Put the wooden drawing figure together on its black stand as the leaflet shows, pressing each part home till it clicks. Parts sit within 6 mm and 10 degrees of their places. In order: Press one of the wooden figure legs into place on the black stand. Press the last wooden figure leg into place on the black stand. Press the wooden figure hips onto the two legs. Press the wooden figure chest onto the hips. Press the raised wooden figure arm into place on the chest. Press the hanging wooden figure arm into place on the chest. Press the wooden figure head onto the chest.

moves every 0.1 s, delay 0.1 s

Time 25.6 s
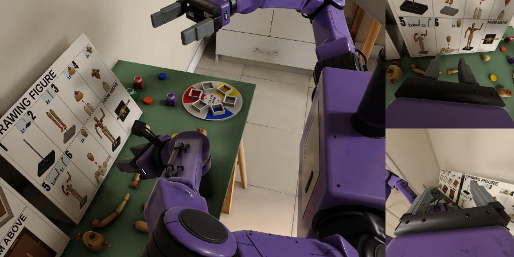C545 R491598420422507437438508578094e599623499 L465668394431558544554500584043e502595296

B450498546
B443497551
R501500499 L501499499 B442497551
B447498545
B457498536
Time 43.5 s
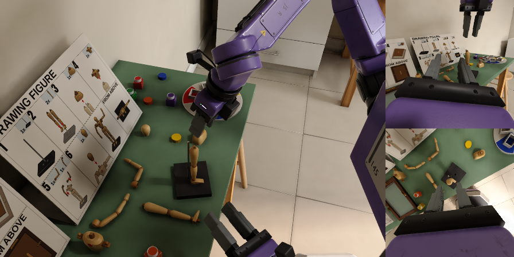C545 R508644399470594516560505580033e580575449 L514658353439482577571529564042e570625241

R507449508504482513500e524507532 L489520517495485480500
R506457508504485511500e515512531 L490521516495485480500
R505466507503489509500e509512524 L490520516495485480500
R503479504e505508515 L490520515495485480500
R501490501501497503500 L490520515495485480500
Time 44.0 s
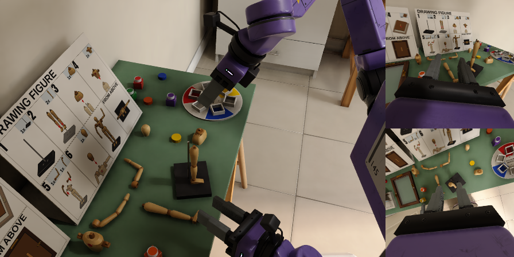C545 R511625402452587512540509591033e589577460 L510666360422506563563514576042e560621252

R500497500 L491520515495485480500
L492520515495485480500
L492520515495485481500
L493520515495485481500
L493519515495486481500
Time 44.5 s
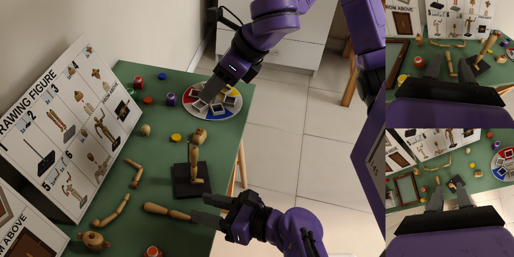C545 R511624402451586512538509592033e590578462 L506675366416532544548504588042e551616267

L494518515495486481500
L496516513496488483500
L497513510497490486500
L498509507498493490500
L499505505499495494500
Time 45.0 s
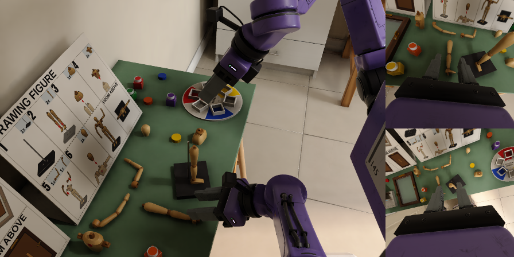C545 R511624402451586512538509592033e590578462 L504681371420553527533500595042e547615280

L499503503499497496500
L499502501
hold
hold
hold
L495507502
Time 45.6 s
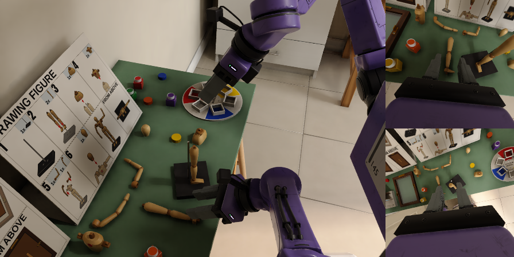C545 R511624402451586512538509592033e590578462 L503683372422557524529500596042e546615283

L490513504
L486520505
L483522505
L483523505
L483523505
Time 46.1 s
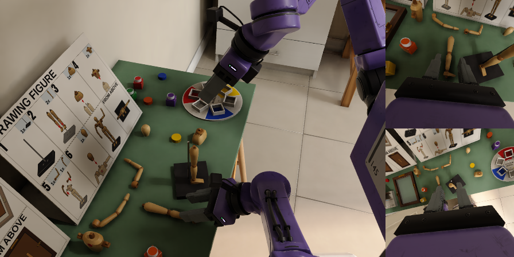C545 R511624402451586512538509592033e590578462 L499689374422557524529500596042e545619285

L484522505
L485519504
L490513503
hold
hold
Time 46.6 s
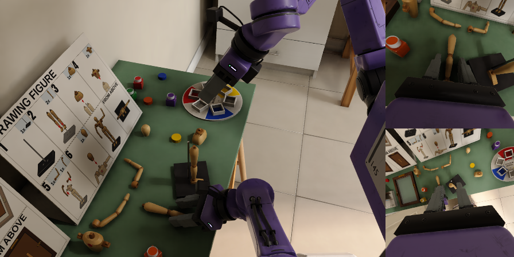C545 R511624402451586512538509592033e590578462 L493696376422557524529500596042e543625288

hold
hold
L500500500500500500460
L500500500500500500460
L500500500500500500466
hold
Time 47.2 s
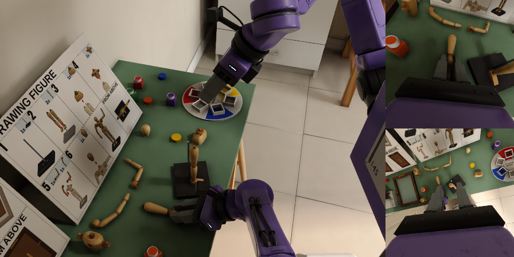C545 R511624402451586512538509592033e590578462 L493697376422557524529500596015e543626289

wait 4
L500491500
L500482500
L500472500
L500467500
L500468500
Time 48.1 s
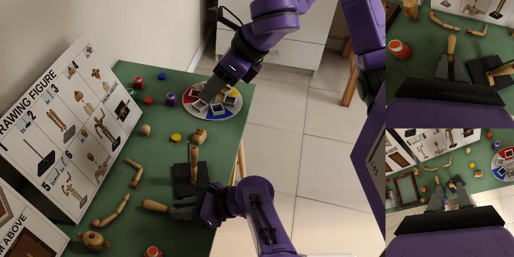C545 R511624402451586512538509592033e590578462 L492692376422557524529500596015e544623288

L500473500
L500483500
hold
L500497500
hold
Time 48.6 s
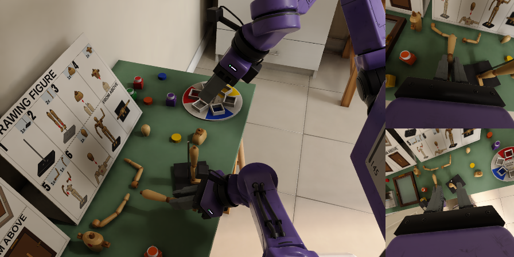C545 R511624402451586512538509592033e590578462 L493683376422557524529500596015e545618286

hold
hold
R498503498498502497515e491504500 L501498500502502503500
R496508496496504493500e483508499 L502497501504504507500
R492513494493507488500e476509494 L504495500507506511500
R490517492492509484500e473508490 L505493501509508515500
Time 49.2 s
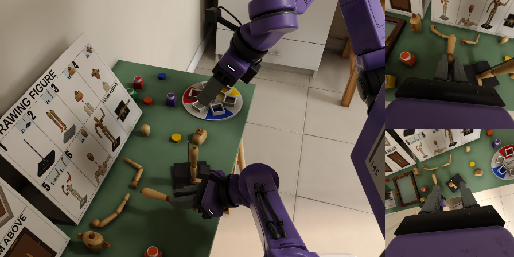C545 R511625402453588511540510591048e588578462 L493682376421555526531499595015e545618285

R489519490490511482500 L507491500510509517500
R489519489490511481500 L508490501511510518500
R489520489490511481500 L509490501511510518500
R488519489490511481500 L509490501512510519500
R488519489489512482500 L509490501512510519500
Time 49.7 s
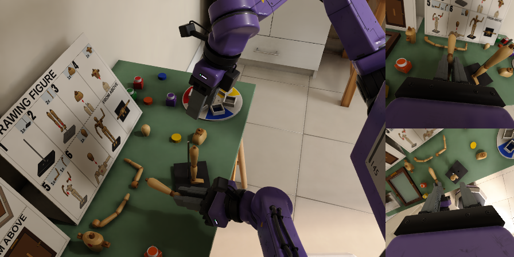C545 R506632398477597504555509583048e576582457 L495679376415532542543495590015e546623278

R488519488489512482500 L509490500512510519500
R488518488489512482500 L510490500512510519500
R488518488489511481500 L510490500511510519500
R488518488489511481500 L510490500511510519500
R488518488490511481500 L510490500511510519500
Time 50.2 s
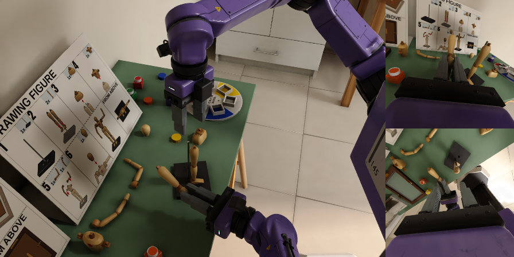C545 R501640393503600491570504572048e565588451 L499675376418501557556494582015e547631273

R488517488490511481500 L511490499512510519500
R489516489490511482500 L511490499511510518500
R490514490491510485500 L510492499509508515500
R492511492493508488500 L508494499507507512500
R494507494495506491500 L506496499505505509500
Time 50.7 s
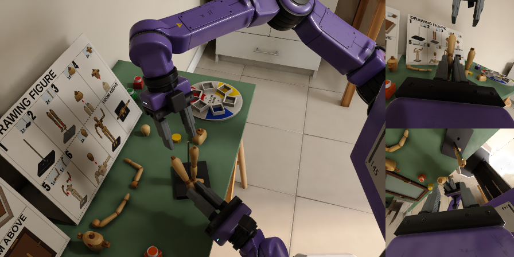C545 R497647388526593475580494560048e556596444 L503671376429473565568498573015e548639271

R496505496497504494500 L504497499504503506500
R498503498498502496500
R499502499 L501499500502501502500
hold
hold
